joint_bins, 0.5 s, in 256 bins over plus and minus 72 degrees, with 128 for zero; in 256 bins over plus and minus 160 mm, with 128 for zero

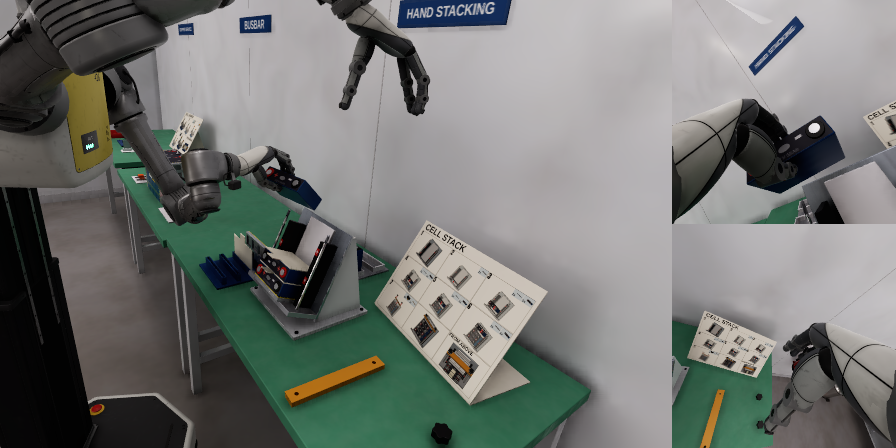R joints 90 72 -58 80 -98 81 -150, 697 -306 623, 0 0 -100, 100 0 0, 104, tips 9 -10 133, 25 112 135, 7 113 135, -11 113 131. L joints 28 0 -54 106 -68 -107 63, 557 51 383, 61 42 -67, -55 -38 -74, 33, tips 14 -26 134, 24 -74 135, 7 -75 136, -12 -75 131. Torso joints 883. Base. Camera 502 -983 682, 18 91 -38, 98 -17 7

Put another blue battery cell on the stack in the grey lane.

128 128 128 128 128 128 128 255 128 128 128 128 128 128 128 128 128 128 128 128 113 127 107 111 111 133 152 44 128 128 128 128 128 128 128 128 128 128 128 128 128 128 128 128
